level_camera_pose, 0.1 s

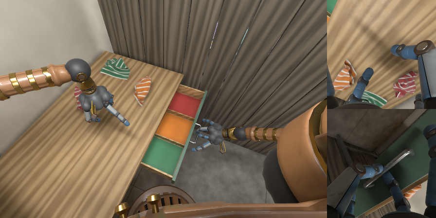R 240 994 439, -65 70 29, -64 -71 28, 5, tips 0 -9 178, 116 0 177, -1 16 178, -116 0 176. L -296 681 416, 0 100 0, -48 0 -88, 63, tips 0 41 179, 146 0 157, 0 -41 179, -146 0 158. Base. Head -15 57. Camera 1729, 0 84 54, 100 0 0
R560749360435570529436429528005t500500500i500500500m500500500r500500500 L426670354500600500452500412063t500500500i500500500m500500500r500500500 B500500500 E500500

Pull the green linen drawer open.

R561749359435571529435429528000t500522484i501500499m500465475 Lm500500499
